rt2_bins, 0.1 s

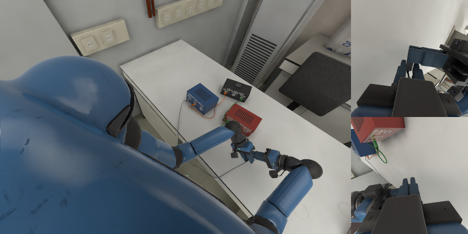R 522 -120 73, 0 71 -70, 0 -70 -71, 7. L 484 -119 71, 0 -71 -70, -1 -70 71, 20. Base. Head 42 58. Camera 82 46 794, 40 36 -85, 67 -74 0

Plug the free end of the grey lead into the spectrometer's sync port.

0 128 128 128 128 128 128 255 128 128 128 128 128 128 255 128 128 128 128 128
